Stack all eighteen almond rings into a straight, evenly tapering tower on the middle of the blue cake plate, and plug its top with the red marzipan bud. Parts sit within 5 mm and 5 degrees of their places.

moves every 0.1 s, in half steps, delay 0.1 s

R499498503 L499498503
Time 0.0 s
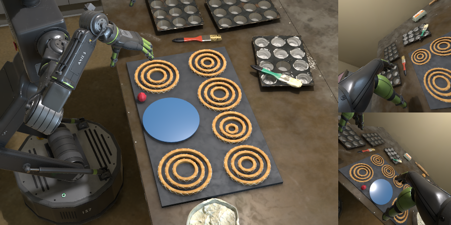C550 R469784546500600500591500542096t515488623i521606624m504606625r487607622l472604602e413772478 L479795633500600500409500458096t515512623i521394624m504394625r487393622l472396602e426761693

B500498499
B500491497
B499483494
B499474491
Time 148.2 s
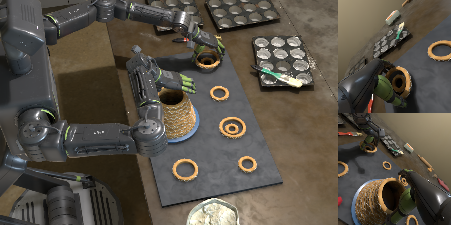C550 R501831549502600501594498533096t515468611i521625611m504626613r487626609l471619591e486779463 L539857619502600501401502487096t515512623i521398625m504398625r487403621l472403606e439800628

Lt499491502i500505501r501502500
hold
hold
R503484497 L494484490
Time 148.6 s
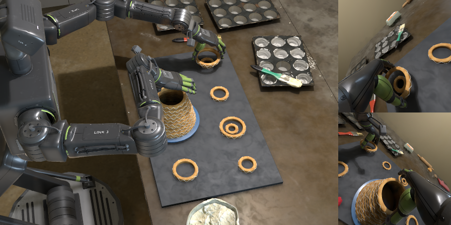C550 R501831549502600501594498533096t515468611i521625611m504626613r487626609l471619591e486779463 L539855619502600500401502487096t515512623i521398625m504398625r488403621l472403606e439799628

R510470494 L490472481
R525460481 L485460470e496478507
R544462470t500504503i500494505m500493505r500493505l501494506 L480456456e494472509
R570474455t500511507i500488509m500487509r500487509l501489509 L474454446
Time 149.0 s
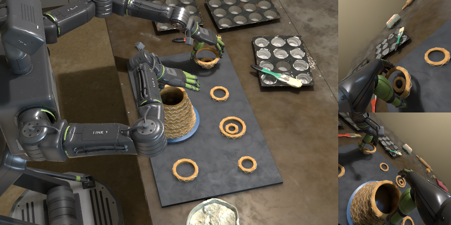C550 R506825546502600501594498533096t515468611i521625611m504626613r487626609l471619591e485777461 L537849615503600500401503487096t515512623i521398625m504398625r488403621l472403606e437796630

R591492446t500512508i500487509m500487509r500487509l500494505e495508453 L471458442
R596504443t500509505i500493504m500494503r500494504l500496503e494510455 L471460442
R593514446t500505502i500495502m500496502r500496502l499500500e496516466 L469462439
R589524447t500503501i500497501e496522472 L467462439
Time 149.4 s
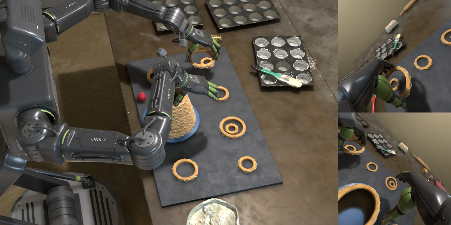C550 R527825534502600501594498533096t515481620i521612620m504613621r488613618l473607600e484778450 L530840601502600501401503487096t515512623i521398625m504398625r488403621l472403606e436790632

R586528449t500501500i500500501m501500500r500498501e499524485 L466460436
R588536451t500499499i500497502m500498501e501528494 L465464434
R589542456t500500501i500499501m500499501e503532503 L467466432
R585552457t500503501m500499500e504536509 L472466436
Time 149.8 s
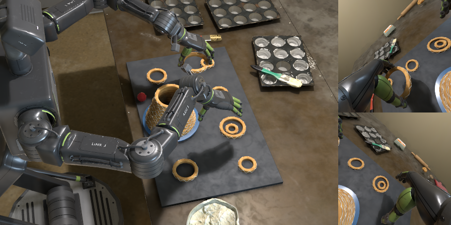C550 R544832525501600501594498533096t515482619i521610622m504611622r488611619l472606601e484782448 L524833589503600501401503486096t515512623i521398625m504398625r488403621l472403606e436787632

R578558459t500508503i500497501m500499500e504538515 L474466436
R564562464t500501500i500500499m500500501l499503498e505534520 L466468436
R548560472m500500501 L460466437
R525552483i500502499 L462470437
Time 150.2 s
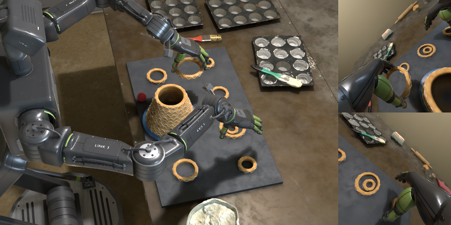C550 R562847515501600501594499533096t515485621i521608622m504610623r488611619l472607601e485791451 L516826573502600501401502487096t515512623i521398625m504398625r488403621l472403606e440783628

R510538492l500503498 L466472436
R502522499 L465480432
R498506500500500500500 L465482432
Rl500500499 L468490435e524486467
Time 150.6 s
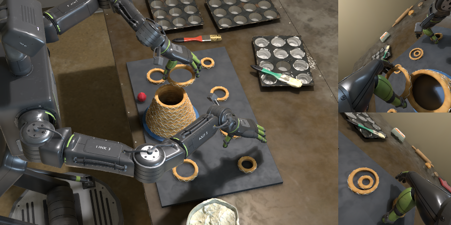C550 R563853515502600501594498533096t515484621i521609622m504610624r488611619l472609599e485794452 L510822561502600501401502486096t515512623i521398625m504397625r488403621l472403606e443780624

Rl500499500 L470500437e525490465
Rl500499501 L474512446e522500468
R498500501 L477520457e519510474
L483520475e509510488
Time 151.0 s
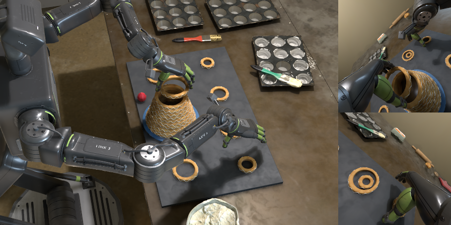C550 R563853514502600501594498533096t515484621i521609622m504610624r488611619l472609599e485794452 L504824547502600501401502487096t515512623i521398625m504397625r488403621l472403606e449779615

L490518489
L496510499
Rl500501499 L498500500
hold
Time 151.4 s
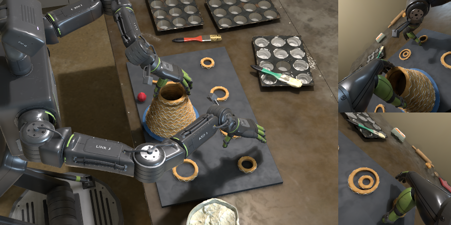C550 R563853515502600501594498533096t515484621i521609622m504610624r488611619l472608600e485794452 L503826546502600501401502487096t515512623i521398625m504397625r488403621l472403606e449780614

R498498500l500500499
L498498501
Rl500501499
Rl500501499 L497498503m501502500r499502501
Rl500501499 L497498505
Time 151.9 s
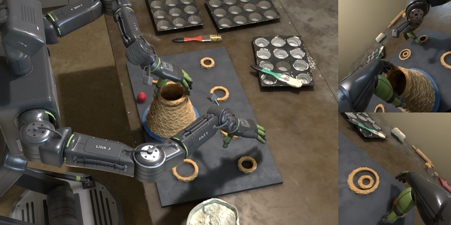C550 R563853514502600501594498533096t515484621i521609622m504610624r488611619l473605602e485794452 L503826546502600501401502487096t515512623i521398625m504397625r488403621l472403606e449780614

R496496501l500501499
Rl499502499 L498498501
Lr501501500
hold
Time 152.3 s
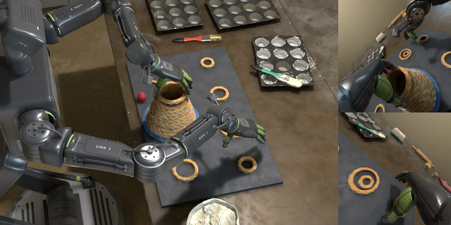C550 R563852515502600501594498533096t515484621i521609622m504610624r488611619l473604603e485794452 L503827546502600501401502487096t515512623i521398625m505397625r487403622l472403606e449780615

R498498501l499503498 L498500500
Rl499503498 L496502499
L494504499
Rl500503498 L494504499
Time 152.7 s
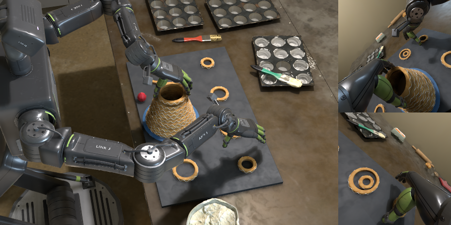C550 R563853515502600501594498533096t515484621i521609622m504610624r488611619l472606601e485794452 L503827546502600501401502487096t515512623i521398625m505397625r488403622l472403606e449780615

Rl500503498
L496500501
L498500501t500496501i500503501m500501500r500501500
L498498501t501500500i499500500m500501500r500501500
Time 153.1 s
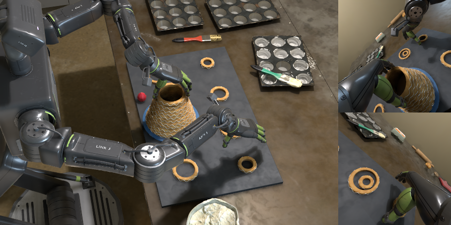C550 R563853515502600501594498533096t515484621i521609622m504610624r488611619l472609599e485794452 L502828546502600501401502487096t515512623i521398625m505397625r488403622l472403606e449781615

Lt500502500i500498500m500498500r500498500l500498499
Lt500504499i500496499m500495500r500496500l500496498
Lt500507497i500491496m500489496r500487497l500489493
Lt500512493i500481489m500482490r500481492l499480486
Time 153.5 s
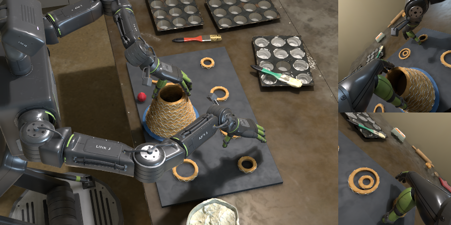C550 R563853515502600501594498533096t515484621i521609622m504610624r488611619l472609599e485794452 L502828546502600501401502487096t515516621i521394624m505392624r487397621l472399604e449781615

Lt503513492i500485491m500487492
Lt500508494i500489492r500489494
R497494503 L497490503i500496496r500494497
R498488510 L497480505t498500499i500498496
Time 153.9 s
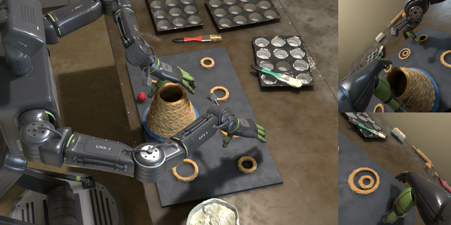C550 R563853515502600501594498533096t515484621i521609622m504610624r488611619l472609599e485794452 L502828546502600501401502487096t516528614i521380617m505379616r487381614l471382592e449781615

R495486521 L493470519i500499498
R490492533 L487468538t500499500i500501501m499502501r500501501l500502502
R487500546 L479478563t500492506i500511508m499513508r500513508l501512509
R487504554 L474496582t501488508i500512508e449504566
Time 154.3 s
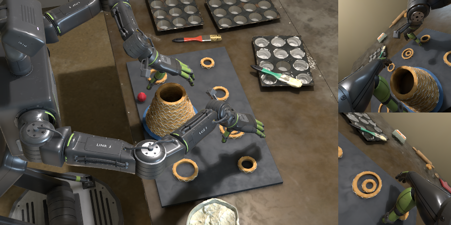C550 R562851521502600501594498533096t515484621i521609622m504610624r488611619l472609599e486794457 L500822554502600501401502487096t515526615i521381617m504382619r487382615l472386595e444779621

R484508558 L474516592i500515508m500512507r500513507l500511508e437514575
R484508558 L476530593t500493504i500509504r500505503e434522568
R483512552 L477540587t500492503i500506502m500505501r500504501l500503502e431526564
R485510544 L480544582t500495502i500501500m500501500r500504500l500503502
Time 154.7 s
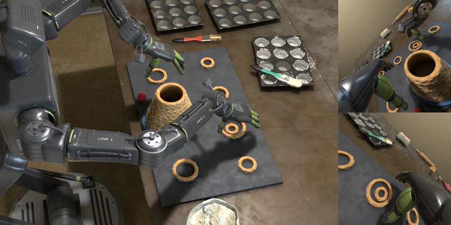C550 R560853532501600501594498533096t515484621i521609622m504610624r488611619l472609599e486795464 L496827571502600500401502487096t515514622i521395624m504394625r487393622l472396602e434781633

R489514530 L481548578t500492502i500501500m500501500
R493514521 L476550574t500499500l500501501
R495510513 L476556572500500500500t500499500m500503500
L481560571
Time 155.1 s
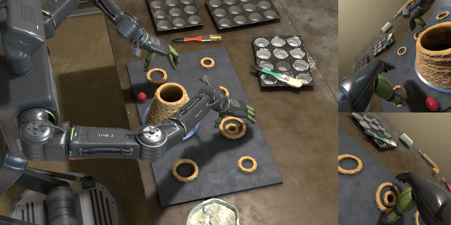C550 R558857539501600501594498533096t515484621i521609622m504610624r488611619l472609599e486796470 L491838588502600500401502487095t515508624i521401626m504395625r488397621l472398604e419787644

L485564560m500502500
L487566546
L489558528
L492544515e491508502
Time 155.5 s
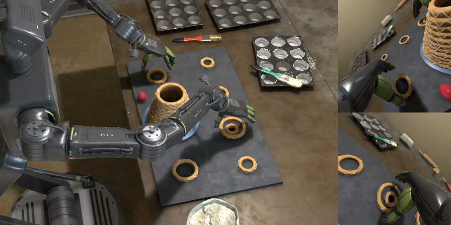C550 R558857539502600501594498533096t515484621i521609622m504610624r488611619l472609599e486797471 L488852601502600500401502487094t515508624i521402626m504398625r488397621l472399604e407793649

L497528505e500502500
Le502504499
hold
hold
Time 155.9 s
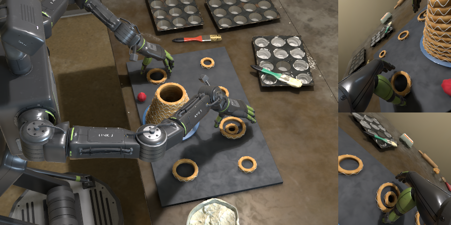C550 R558857539502600501594498533096t515484621i521609622m504610624r488611619l472609599e486797471 L488857602502600500401502487094t515508624i521402626m504398625r488397621l472399604e406795649

hold
hold
L499498496
R499498496 L499496494
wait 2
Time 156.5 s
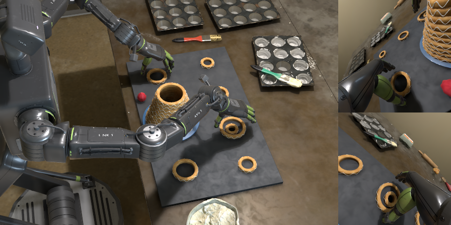C550 R558857539502600501594498533096t515484621i521609622m504610624r488611619l472609599e486797471 L488857602502600500401502487094t515508624i521402626m504398625r488397621l472399604e406795649

hold
R497512497
R497526497t500502501i500500501m500499500r500498501l500497502
R498528500t500504501i500499500m500498500
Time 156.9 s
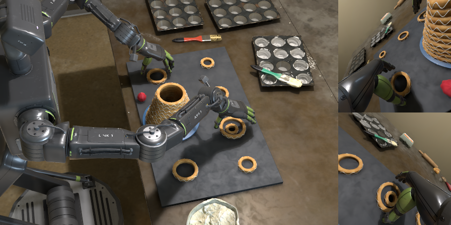C550 R558860539502600501594498533096t515484621i521610622m504610623r488611619l472609599e486799471 L488857602502600500401502487094t515508624i521402626m504398625r488397621l472399604e406795649

R498520500t500502502i500496502m500496502r500496502l500496503
R499512498t500501500i500497501m500499500 L499498498
R499508496t500504501i500496502m500499500r500495501l500496502
R497504497t500509502i500492502m500491501r500491501l500492504
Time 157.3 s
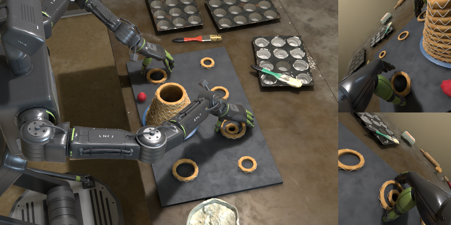C550 R558863539502600501594498533096t515486622i521607623m504608624r488607621l472604602e485800472 L488857602502600500401502487094t515508624i521402626m504398625r488397621l472399604e406795649

Rt500508502i500490501m500490501r500487500l500490505
Rt500506502i500490501m500490501r500488500l500495503
Rt500504501i500491500m500487500r500489500l500495502
Rt500495499i500498501m500499501r500499500l500501500
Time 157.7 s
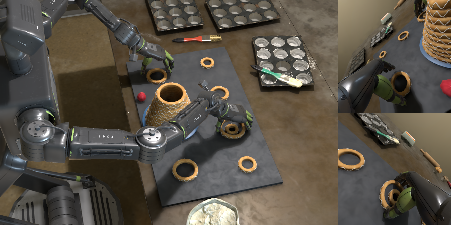C550 R558863539502600501594498533091t515492624i521597625m504599625r488594621l472593608e485801472 L488857601502600500401502487094t515508624i521402626m504398625r488397621l472399604e406795649

Rt500501500i500498501r500499500l500501499
R497502497t500506502i500497501m500501501
Rt500508502m500502500r500498500
R499496498t500512503i500491500m500496500l499498501
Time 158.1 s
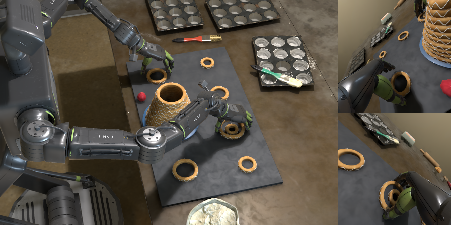C550 R557863539502600501594498533091t515490623i521595626m504597625r487593621l473590609e485801472 L488857601502600500401502487094t515508624i521402626m504398625r488397621l472399604e406795649

R499488496t499511503
R500476498
R499464498t500510503r500498500
R496458499
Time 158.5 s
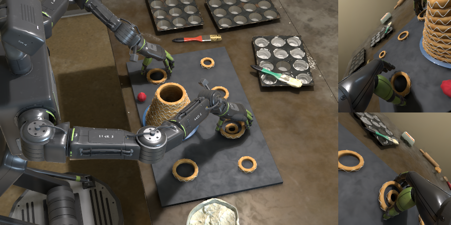C550 R558859539502600501594498533089t515490624i521593625m504596625r487592621l472588609e486799471 L488857601502600500401502487094t515508624i521402626m504398625r488397621l472399604e406795649

R496460499e501476496
R496476499
hold
hold
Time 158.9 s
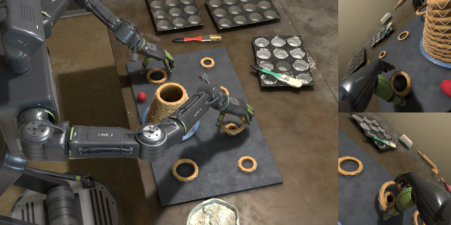C550 R557854539502600501594498533089t515490624i521593625m504595625r487591621l472588609e486795470 L488857602502600500401502487094t515508624i521402626m504398625r488397621l472399604e406795649

R499498498
R499494498
R497478495
R495458495
R491436496
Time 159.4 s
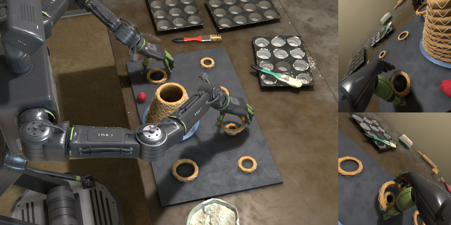C550 R557853539502600501594498533089t515490624i521593625m504595625r487591621l472588609e486795470 L488857601502600500401502487094t515508624i521402626m504398625r488397621l472399604e406795649

R484422500
R466414506
R450414511
R439420512
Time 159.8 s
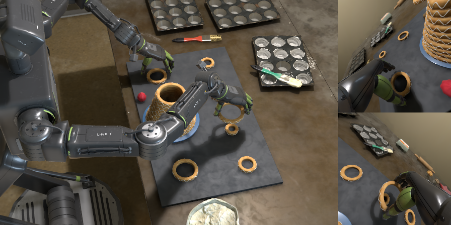C550 R554838540502600501594498533089t515490624i521593625m504595625r487591621l472588609e487788466 L488857601502600500401502487094t515508624i521402626m504398625r488397621l472399604e406795649

R433432515
R421444514e494462484
R411458511e494468484
R405468510e495474488
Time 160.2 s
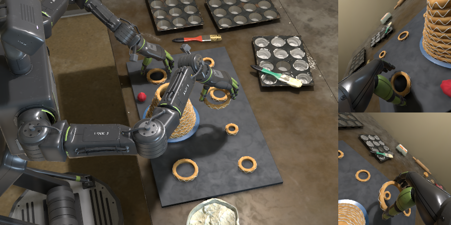C550 R537822543502600501594497533089t515490624i521593625m504595625r487591621l472588609e485778461 L488858601502600500401502487094t515508624i521402626m504398625r488397621l472399604e406796649

R406472514e496476499
R404488516e497482503
R402500513e499490506
R413508512e500494510
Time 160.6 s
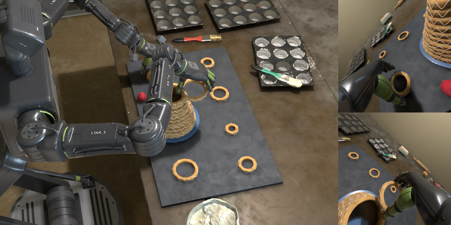C550 R519818546502600501594497533089t515490624i521593625m504595625r487591621l472588609e485774461 L488857601502600500401502487094t515508624i521402626m504398625r488397621l472399604e406796649

R427514511
R451518507
R473518502
R488512499
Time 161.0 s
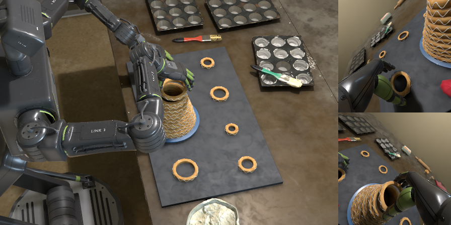C550 R504821549502600501594498533089t515490624i521593625m504595625r487591621l472588609e485774463 L488857602502600500401502487094t515508624i521402626m504398625r488397621l472399604e406796649

hold
hold
hold
R499500498
R500504498
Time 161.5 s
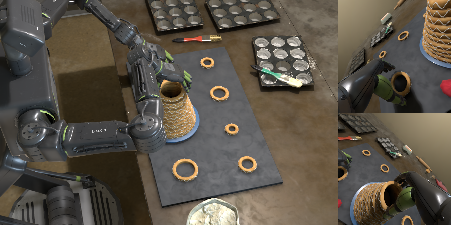C550 R502823549502600501594498533089t515490624i521593625m504595625r487591621l472588609e485775463 L488857601502600500401502487094t515508624i521402626m504398625r488397621l472399604e406796649

R501506496
R499506496
R499504496
R499502496t500507502i499494501m501498500
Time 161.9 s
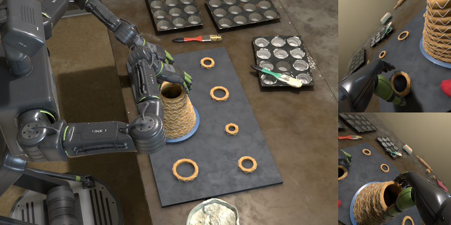C550 R503824549502600501594498533089t515490624i522593625m504595625r487591621l472588609e485775463 L488857601502600500401502487094t515508624i521402626m504398625r488397621l472399604e406796649

Rt500503501i500498500m500499500
Rt500499500i500501500m500501500r500501500l500501500
Rt500498499i500503500m500504500r500504500l500503499
R499498498t500496498i500505500m500506500r500506500l500505498
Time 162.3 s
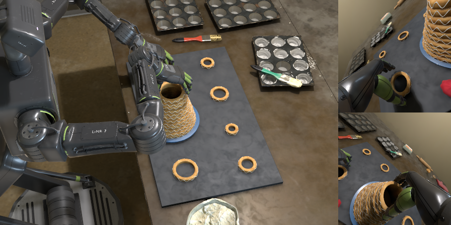C550 R503824549501600500594499533092t515488623i522594625m504596625r487591621l472589609e485775463 L488857602502600500401502487094t515508624i521402626m504398625r488397621l472399604e406796649

Rt500486493i500521493m500518495r500523495l499523488
Rt502484491i500521492m500516494r500520495l500521488
Rt498492495i500515493m500514494r500516495
R497494495t499500499r500507497l500507495
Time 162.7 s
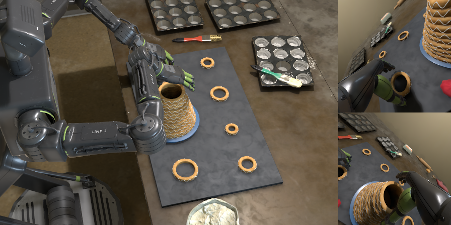C550 R503824549502600501594498533096t516474616i522615619m504613621r487613617l472609599e485776463 L488857601502600500401502487094t515508624i521402626m504398625r488397621l472399604e406796649

R498484493l500504497
R500474484t500501501
R505470462t500501500l500501499
R510480441t500504503i499492506m500490506r500491506l500491507
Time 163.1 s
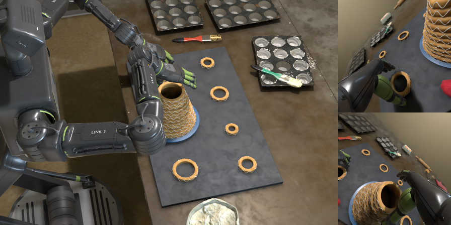C550 R503821546502600501594498533096t515476617i522617617m504617619r487617615l472614595e485774461 L488857602502600500401502487094t515508624i521402626m504398625r488397621l472399604e406796649

R515500421t500510506i499491506m500491505r500492505l500494505e488504423
R515522411t500505502i500498500m500499500r500495503e483514416
R513534411t500504502i500496501m500498501r500497501l500497502e480526413
R512542415t500504502i500496502m500500501r500497502e476528420
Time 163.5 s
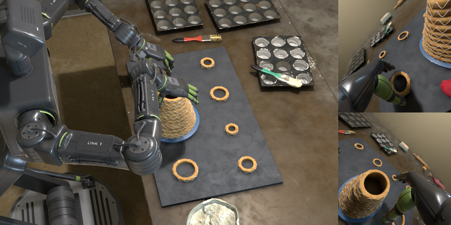C550 R507824527502600501594498533096t515483621i521611621m504612622r487610620l472607601e481777441 L488857601502600500401502487094t515508624i521402626m504398625r488397621l472399604e406796649

R513550419t500509503i500492504m500497502
R516556426t501503501i500498501m500498501
R517560428t501503501
R517562430t500498499i500501499m500498501
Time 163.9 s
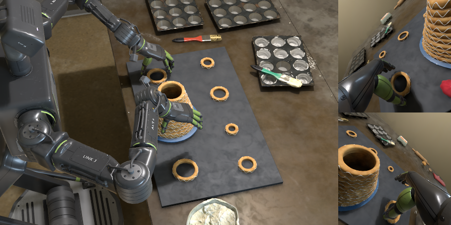C550 R510834513502600501594498533096t515489623i521605624m504609624r487607622l472604602e476782429 L488857601502600500401502487094t515508624i521402626m504398625r488397621l472399604e406796649

R513562431t500501500i500499500m500499500
R510564434t500505501i500496501m500498500
R508562442t500506502i500497502
R506556456t500498500i500501500m500499501e476518472
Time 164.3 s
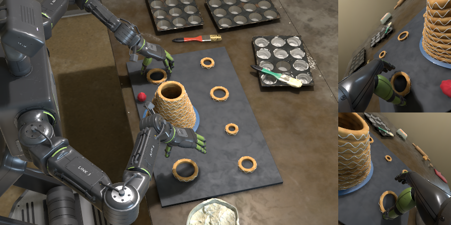C550 R513850497501600501594498533096t515493624i521603625m504607624r487607622l472604602e467791415 L488857601502600500401502487094t515508624i521402626m504398625r488397621l472399604e406796649

R505544472e488510489
R501528486t500495499
R499512494
R499502498
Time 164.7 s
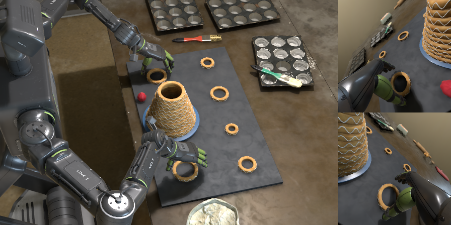C550 R514857493502600501594498533096t515488623i521605624m504606625r487607622l472604602e465793413 L488857601502600500401502487094t515508624i521402626m504398625r488397621l472399604e406796649

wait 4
R500498502
hold
hold
hold
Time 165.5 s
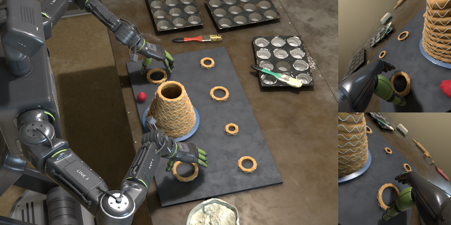C550 R514857493502600501594498533096t515488623i521606624m504606625r487607622l472604602e465793413 L488857601502600500401502487094t515508624i521402626m504398625r488397621l472399604e406796649

R496512501
R496526501t500502501i500499501m500498500r500498500l500499501
R498528500t500506502i500501500m500499500
R498520500t500503501i500498501m500497500r500496500l500498501
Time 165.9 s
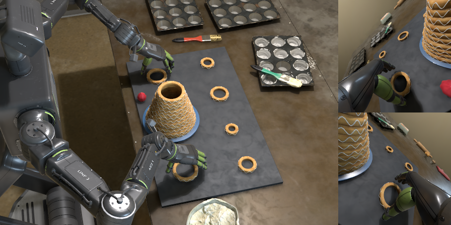C550 R513861494501600501594498533096t515489623i521605624m504605625r487606622l472604603e465794414 L488857601502600500401502487094t515508624i521402626m504398625r488397621l472399604e406796649

R498512500t500501500i500501500m500499500
R498508500t500505501i500497501m500497500r500495500l500496502
Rt500505500i500496501m500495500l500501500
R499502498t500513500i500488500m500488500r500489500l500496502
